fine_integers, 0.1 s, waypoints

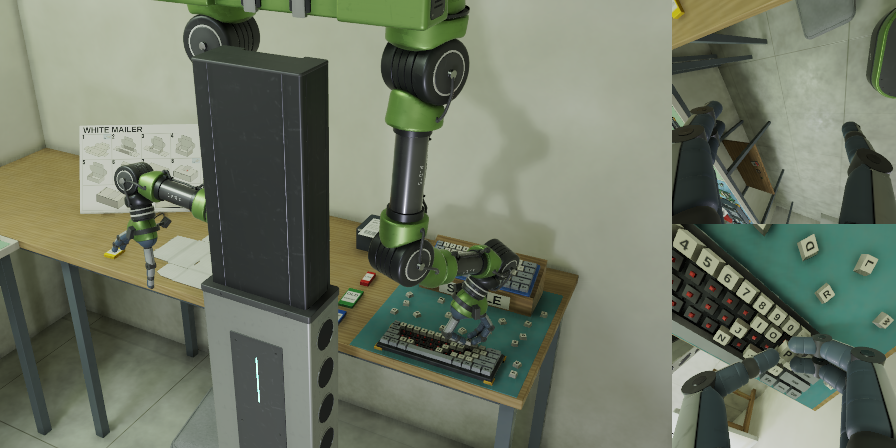R 300 -286 844, 5 -4 -100, 71 -70 6, 9, tips 0 -13 129, 12 13 130, -12 13 130. L 46 524 976, -4 36 -93, -27 -90 -33, 126, tips 0 75 145, 12 -74 147, -12 -74 147. Base. Camera -1126 -686 1933, 78 42 -47, 47 -88 0
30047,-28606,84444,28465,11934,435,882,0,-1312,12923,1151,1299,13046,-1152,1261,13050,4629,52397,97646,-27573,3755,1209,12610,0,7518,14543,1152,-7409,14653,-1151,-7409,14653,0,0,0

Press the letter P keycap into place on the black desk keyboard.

30139,-28575,84451,28472,11831,399,0,0,-1065,12835,1151,1005,12890,-1151,1000,12899,4667,52410,97637,-27579,3910,1176,12610,0,7520,14542,1151,-7410,14652,-1152,-7410,14652,16,20,4
